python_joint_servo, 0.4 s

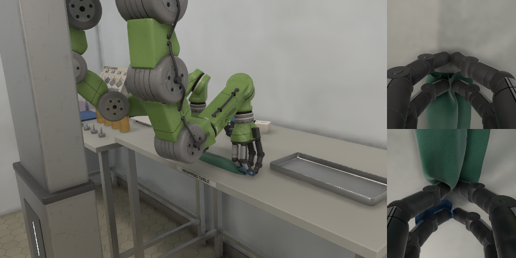R joints -15 0 9 103 109 151 128, 430 -142 899, 0 -14 -99, 100 0 0, 0, tips 18 -7 147, 18 9 147, -18 8 147, -18 -8 147. L joints -14 -19 49 74 127 133 -36, 437 125 897, 0 7 -100, 100 0 0, 0, tips 18 6 147, 18 -9 147, -18 -9 147, -18 8 147. Torso joints 806. Base. Camera -327 -847 1321, 59 76 -27, 78 -62 -4
right.servo_j([-0.254, 0.007, 0.153, 1.804, 1.896, 2.640, 2.239])
right.gripper.move(0.000)
right.move_thumb(0.018, -0.007, 0.147)
right.move_index(0.018, 0.009, 0.147)
right.move_middle(-0.018, 0.008, 0.147)
right.move_ring(-0.018, -0.008, 0.147)
left.servo_j([-0.247, -0.323, 0.855, 1.292, 2.211, 2.330, -0.635])
left.gripper.move(0.000)
left.move_thumb(0.018, 0.006, 0.147)
left.move_index(0.018, -0.009, 0.147)
left.move_middle(-0.018, -0.009, 0.147)
left.move_ring(-0.018, 0.008, 0.147)
torso.move(0.806)
base.move(0.000, 0.000, 0.000)

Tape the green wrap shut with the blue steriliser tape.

right.servo_j([-0.255, 0.010, 0.153, 1.799, 1.892, 2.643, 2.237])
right.move_thumb(0.018, -0.002, 0.146)
right.move_index(0.018, 0.004, 0.146)
right.move_middle(-0.018, 0.002, 0.146)
right.move_ring(-0.018, -0.003, 0.146)
left.servo_j([-0.247, -0.319, 0.853, 1.289, 2.212, 2.328, -0.634])
left.move_thumb(0.018, 0.000, 0.147)
left.move_index(0.018, -0.001, 0.147)
left.move_middle(-0.018, -0.007, 0.146)
left.move_ring(-0.018, 0.002, 0.147)
